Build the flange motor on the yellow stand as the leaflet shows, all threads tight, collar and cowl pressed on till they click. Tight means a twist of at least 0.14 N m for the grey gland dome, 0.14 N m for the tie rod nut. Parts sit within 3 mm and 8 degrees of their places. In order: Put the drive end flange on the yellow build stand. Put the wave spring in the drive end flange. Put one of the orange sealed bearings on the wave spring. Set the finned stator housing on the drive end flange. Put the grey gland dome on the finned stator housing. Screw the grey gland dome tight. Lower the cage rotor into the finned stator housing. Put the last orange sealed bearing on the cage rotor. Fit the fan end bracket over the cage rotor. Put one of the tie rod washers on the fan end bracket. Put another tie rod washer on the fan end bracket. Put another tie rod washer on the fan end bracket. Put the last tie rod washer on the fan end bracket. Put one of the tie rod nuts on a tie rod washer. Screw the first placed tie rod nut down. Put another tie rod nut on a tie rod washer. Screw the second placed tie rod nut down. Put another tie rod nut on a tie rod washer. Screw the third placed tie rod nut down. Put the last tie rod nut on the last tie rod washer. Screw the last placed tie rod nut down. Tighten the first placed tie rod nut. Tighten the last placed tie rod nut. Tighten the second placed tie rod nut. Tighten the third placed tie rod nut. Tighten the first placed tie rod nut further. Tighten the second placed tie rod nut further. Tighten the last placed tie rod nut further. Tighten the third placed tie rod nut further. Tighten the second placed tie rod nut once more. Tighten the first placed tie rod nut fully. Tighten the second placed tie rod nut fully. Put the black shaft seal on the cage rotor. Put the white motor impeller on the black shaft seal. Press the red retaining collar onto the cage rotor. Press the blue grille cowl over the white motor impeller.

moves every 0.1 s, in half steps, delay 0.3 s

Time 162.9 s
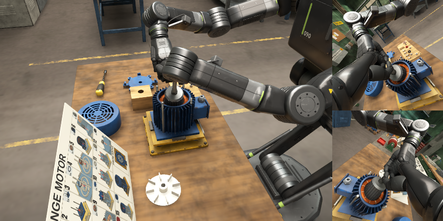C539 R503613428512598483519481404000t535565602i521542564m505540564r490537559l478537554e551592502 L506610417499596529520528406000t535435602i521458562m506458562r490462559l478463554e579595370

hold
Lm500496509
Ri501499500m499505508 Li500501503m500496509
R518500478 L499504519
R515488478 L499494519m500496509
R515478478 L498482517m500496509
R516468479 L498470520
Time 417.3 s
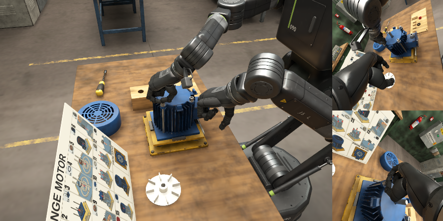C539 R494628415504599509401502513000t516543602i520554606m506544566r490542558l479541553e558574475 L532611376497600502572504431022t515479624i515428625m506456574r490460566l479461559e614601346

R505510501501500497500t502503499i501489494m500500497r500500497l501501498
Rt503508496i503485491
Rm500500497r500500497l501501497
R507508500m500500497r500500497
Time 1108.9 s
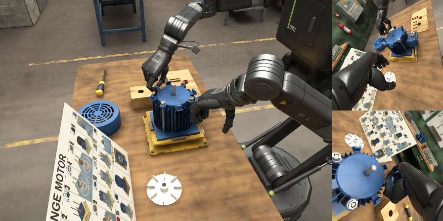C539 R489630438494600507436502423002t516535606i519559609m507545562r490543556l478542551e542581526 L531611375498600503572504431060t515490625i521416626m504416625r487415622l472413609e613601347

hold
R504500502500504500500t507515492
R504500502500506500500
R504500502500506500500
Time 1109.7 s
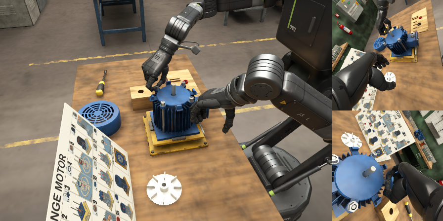C539 R489630438494600507433501426002t517535606i519559609m507545562r490543556l478542551e542581526 L531611375497600503572504431060t515490625i521416626m504416625r487415622l472413609e613601347

R505500501500506500500
R505500501500506500500
R505502501500506500500
hold
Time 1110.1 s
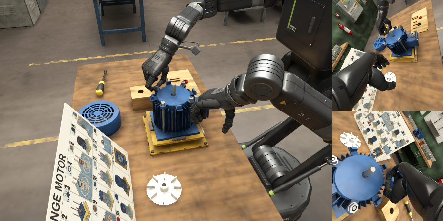C539 R489630438494600507431501427002t517535606i519559609m507545562r490543556l478542551e542581526 L531611375498600503572504431060t515490625i521416626m504416625r487415622l472413609e613601347

hold
R505500501502504499500
R505500501502506499500
R507502500501506502500
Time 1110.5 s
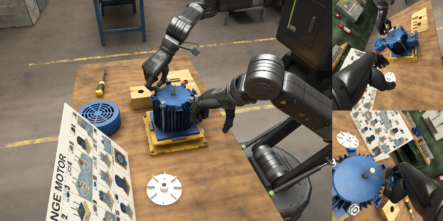C539 R489630438495600507429501430002t517535606i519559609m507545562r490543556l478542551e542581525 L531611375497600503572504431060t515490625i521416626m504416625r487415622l472413609e613601347

R507502500501506502500
R507502500500504500500
hold
hold
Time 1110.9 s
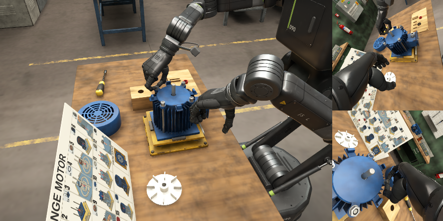C539 R489630438495600508427502432002t517535606i519559608m507545562r490543556l478542551e542581525 L531611375498600503572504431060t515490625i521416626m504416625r487415622l472413609e613601347

R509500499500502500500
R509500499500504500500
R509500499500506500500
R508500498500506500500
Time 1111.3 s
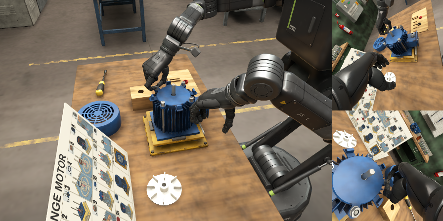C539 R489630438495600508425501433002t517535606i519559608m507545562r490543556l478542551e542581524 L531611375498600503572504431060t515490625i521416626m504416625r487415622l472413609e613601347

hold
hold
hold
R510500497500496500500t504508496i501491495
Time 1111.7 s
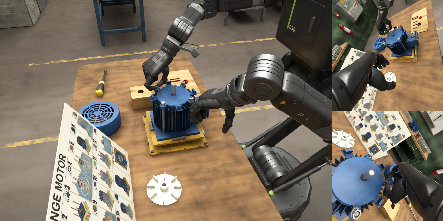C539 R489630438495600508423501436002t517535606i519559609m507545562r490543556l478542551e542581524 L531611375498600503572504431060t515490625i521416626m504416625r487415622l472413609e613601346

R510500497500492500500t500501500i500499500
R507498496500490500500t500499500i500501500
R507498496500490500500t500498500i500502500
R503496498500492500500t501497501i500502500
R501494502500494500500t500497501i500502499
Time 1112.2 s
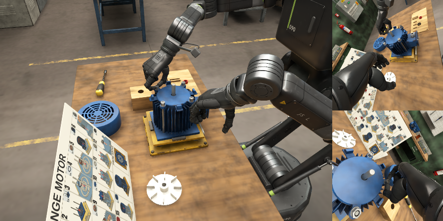C539 R489630438495600508425502433003t516534606i518560609m507545562r490543556l478542551e542581524 L531611375498600503572504431060t515490625i521416626m504416625r487415622l472413609e613601347

R499490503t500495500i499505499m500499504r500498504l500500502e498488501
R501486502t500497499i499503499m500499506r500499503l500499503
Rm500501507r500498507l501497504
Rm500500506r500500504l501498505
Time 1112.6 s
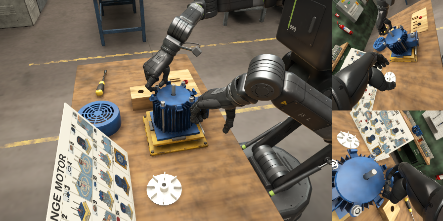C539 R489629437495600508428502430008t517531607i518562608m507545563r490543556l478542551e542581524 L532611375497600503572504431060t515490625i521416626m504416625r487415622l472413609e613601347

R502496503m499500505r500500504l500500503
Rm499499504r500500502l500500503
R502492503r500500502
R501472502
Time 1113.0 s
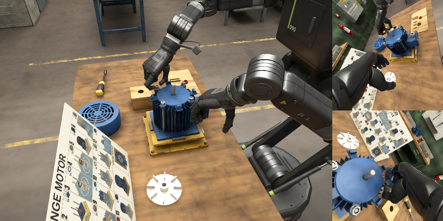C539 R490628437495600508428502430011t517528606i517565608m507544572r490541563l479539557e542579524 L531611375497600503572504431060t515490625i521416626m504416625r487415622l472413609e613602347

R503450501r500499501l500500501
R503438501r500499501
R505444501
R504464502r500500501
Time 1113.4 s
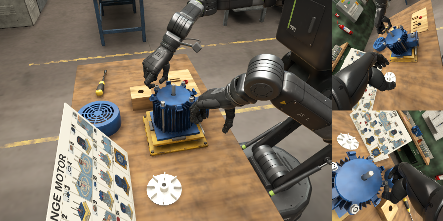C539 R489625437495600508428502430011t517528606i517565608m506543574r490541565l479539558e541578525 L531611375498600503572504431060t515490625i521416626m504416625r487415622l472413609e613602347

Rr500500501l501500501
hold
hold
R512506521497502499500i500501500
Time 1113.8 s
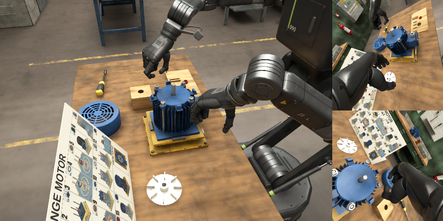C539 R490616437495600508428502430011t517528606i517565608m506543574r490540566l478539559e541574524 L531611375497600503572504431060t515490625i521416626m504416625r487415622l472413609e613602347

R523518544497504499500t500498501i500502500
R538534575498510497500
R548544592497512495500t500497500i500502500e516520597
R555548600495514496500i500502500
R559550602495514496500t500498500i499502500
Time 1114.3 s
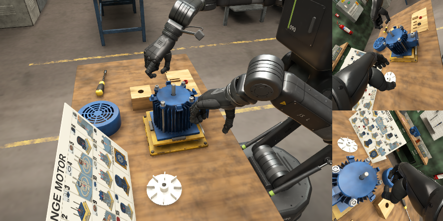C539 R492618441495600507428501431012t517528606i517566608m506543574r490540566l479539560e541575529 L531611375498600503572504431060t515490625i521416626m504416625r487415622l472413609e613602347

R562552607494514494500t500498500i500502500
R562554612494514494500t500497500i500502500
R561554610497514495500i500503500
R560554600497514495500t499498500
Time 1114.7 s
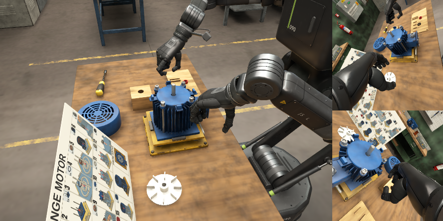C539 R504629463498600504421501439016t517525606i517569608m506543574r490540566l479539560e548582556 L531611375497600503572504431060t515490625i521416626m504416625r487415622l472413609e613602347

R553562585497512495500t499498500
R547572570496510498500i499502499e555516559
R537586552498508497500
R527590535499506498500
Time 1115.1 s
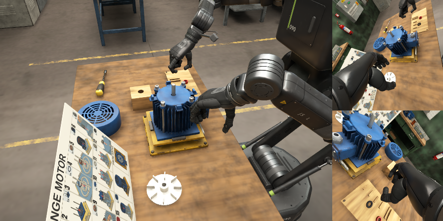C539 R516640484502600501415502448021t517522606i517572608m506543574r490540566l479539560e561587575 L531611375497600503572504431060t515490625i521416626m504416625r487415622l472413609e613602347

R515580519
R505556509
R501526502
R501508502
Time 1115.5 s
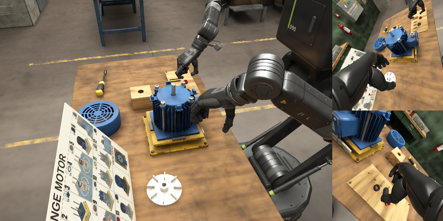C539 R523658494504600499412503452023t516521606i516574607m506543574r490540566l479539560e568592580 L531611375497600503572504431060t515490625i521416626m504416625r487415622l472413609e613602347

hold
hold
hold
hold
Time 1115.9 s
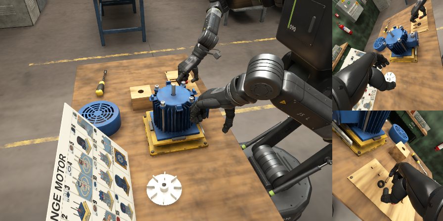C539 R523663495503600499412503452023t516521606i516574607m506543574r490540566l479539560e569594580 L531611375497600503572504431060t515490625i521416626m504416625r487415622l472413609e613602347

hold
R500498500500488500500
R500498500500472500500
R498500501500454500500
R500500500499440498500e493462508
R500498500499434498500
R500498500498436501500e478450494
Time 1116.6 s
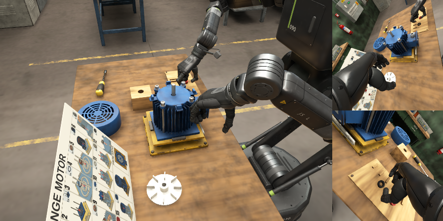C539 R523664494504600500419503441023t516521606i516574607m506543574r490540566l479539560e569592581 L531611375498600503572504431060t515490625i521416626m504416625r487415622l472413609e613602347

R500498500498438501500
R498498501500440500500
R500498500500446500500
R501498497498456501500
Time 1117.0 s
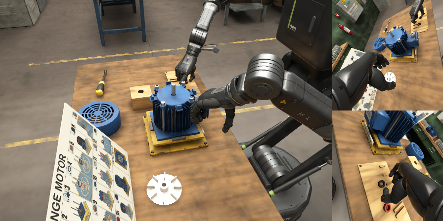C539 R523664494504600501448503414023t516521606i516574607m506543574r490540566l479539560e566585581 L531611375497600503572504431060t515490625i521416626m504416625r487415622l472413609e613601347

R502496499497470499500
hold
R503498501500496500500
hold
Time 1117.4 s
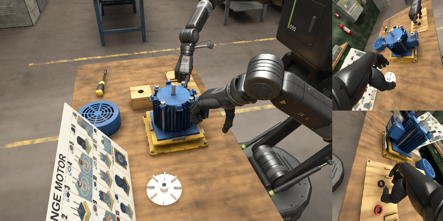C539 R523664494503600502486502401023t516521606i516574607m506543574r490540566l479539560e563582578 L531611375498600503572504431060t515490625i521416626m504416625r487415622l472413609e613601347

hold
hold
hold
hold
R503512501
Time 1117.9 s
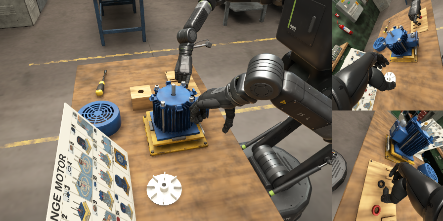C539 R523664494503600502489502401023t516521606i516574607m506543574r490540566l479539560e563582578 L531611375498600503572504431060t515490625i521416626m504416625r487415622l472413609e613601347

R503528498
R503538498
R503538498
R504532500
R503524501
hold
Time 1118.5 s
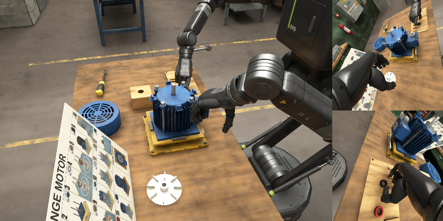C539 R523670494503600502489502401023t516521606i516574607m506543574r490540566l479539560e562586576 L531611375498600503572504431060t515490625i521416626m504416625r487415622l472413609e613601347

R501502502
hold
hold
hold
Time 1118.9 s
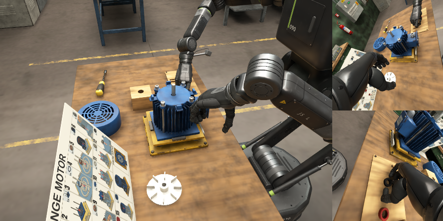C539 R523674494503600502489502401023t516521606i516574607m506543574r490540566l479539560e562588575 L531611375497600503572504431060t515490625i521416626m504416625r487415622l472413609e613601347

R503500501
hold
R503502501
Ri500500501
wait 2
Rt501505500i500495501
Rt501511500i501490501
Rt501505500i500499500
Rt500502499i500498499m500500499r500500498l500500498
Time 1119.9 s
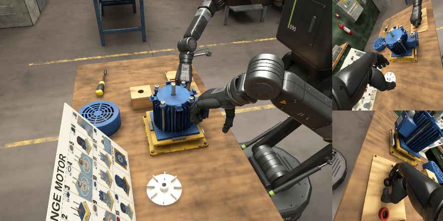C539 R523674494503600502489502401023t516521606i517573607m506543574r490540566l479539560e562588575 L531611375497600503572504431060t515490625i521416626m504416625r487415622l472413609e613601347

Rt500502498i500497498m501500497r500500497l500500497
hold
Rt501503499i501496499m500500497r500500497l501500497
Rt501503500m500500497r500500497
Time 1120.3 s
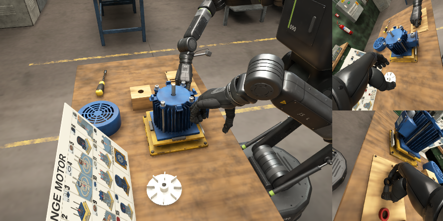C539 R524675494503600502489502401014t517527606i517569607m506543573r490540565l479539559e562588575 L531611375498600503572504431060t515490625i521416626m504416625r487415622l472413609e613601347

R500500500t500502500i500498500m500500497l501501498
Rt500501501i500499501m500500497r500500497l500501498
Rt500502500i500498500r500501498
Rm500501498
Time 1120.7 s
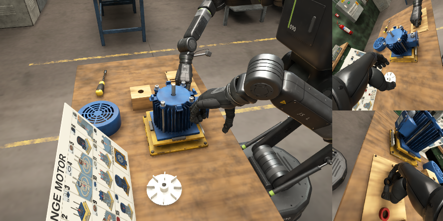C539 R523675494503600502489502401012t517528605i518567606m506544569r490540561l479539555e562588575 L531611375498600503572504431060t515490625i521416626m504416625r487415622l472413609e613601347

Rt500503499i500497499m500501498r499501499l500501499
Rt500504499m500501498r499501498l500501498
Ri500496499m500500498
R501492502m500500498r500501498
R503480501t501505499r500501498l500501499
R503470501
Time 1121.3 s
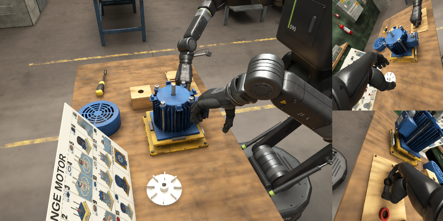C539 R523675494503600502489502401013t517528606i517567607m506545565r490542558l479541552e562588575 L531611375497600503572504431060t515490625i521416626m504416625r487415622l472413609e613601347

R502466499t500503500i500498500r500501500
R503474501t500502500m500500502r500500502l501499501
R502486499m500500503l501499502
Rt500502499r500499502l501499502
